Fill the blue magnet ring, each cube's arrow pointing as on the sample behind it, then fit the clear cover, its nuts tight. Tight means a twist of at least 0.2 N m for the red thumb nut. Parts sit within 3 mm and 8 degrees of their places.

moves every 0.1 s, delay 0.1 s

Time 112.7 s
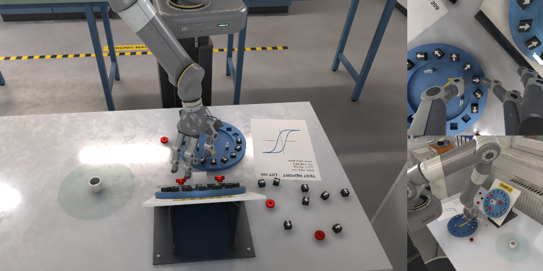C543 R499705444516597479432496427025t500475676i530601673m500523678r470602673e441553455

Ri500515489m500501500r500515489
Ri500509493r500510492
Ri500505496r500506495
Ri500503498
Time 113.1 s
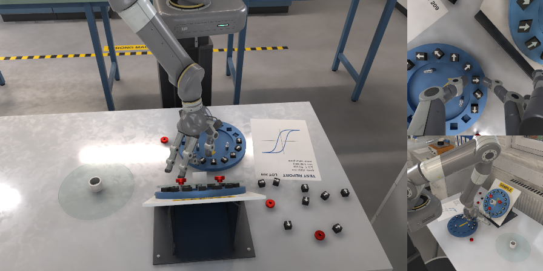C543 R499705443516597479432496427028t500473676i530622659m500525678r470622660e442553455

hold
hold
R501490500
R501480500
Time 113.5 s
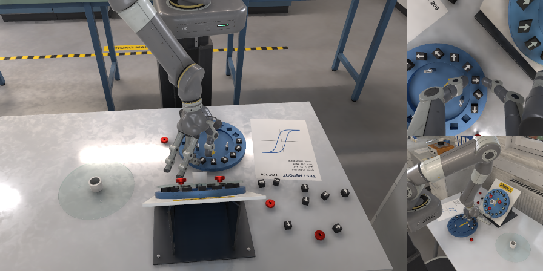C543 R499705443516597479432496427028t500473676i530625657m500525678r470624657e442553455

R501471500500498499500
R505468501500495498500
R518473501500492497500
R534481503501491497500
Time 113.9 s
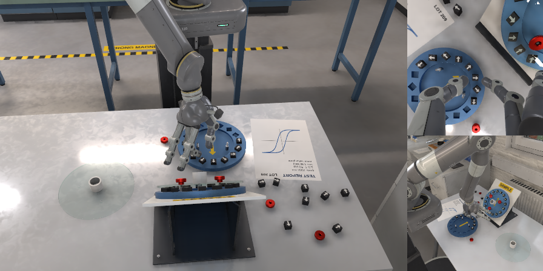C543 R500694444518596480434496425028t500473676i530625657m500525678r470624657e445539461

R544491504501490500500
R549497505500489502500e546496484
R551499501500488502500e551498486
R549499495500488503500e556495490
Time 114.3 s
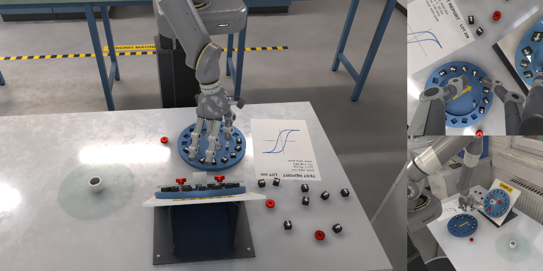C543 R518689445522596483446497416028t500473676i530625657m500525678r470624657e461534458

R545499490500488503500e558493496
R539500486499489502500e558492502
R534501483499490502500e557493506
R529502482500491502500e554496508
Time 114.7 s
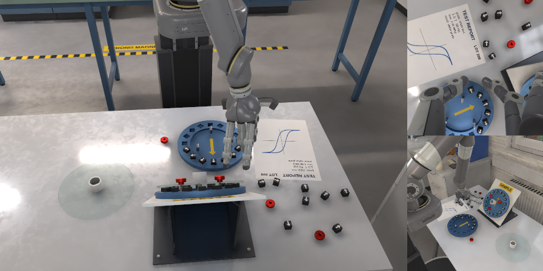C543 R537689442521597487462495408028t500473676i530625657m500525678r470624657e486531455

R525502481500491502500e552497511
R523502481500491502500
R523501479499491503500
R523501478499491503500
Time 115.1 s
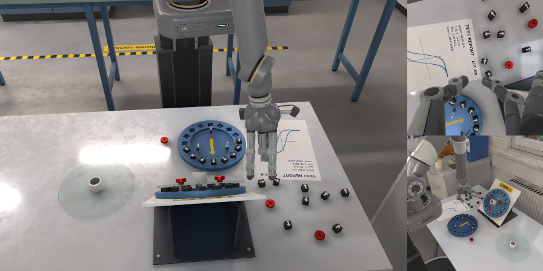C543 R549690434520598490476495403028t500473676i530625657m500525678r470624657e509530460

R523501477499490503500
R525501470500488503500
R529501463500487503500
R531500460500486504500
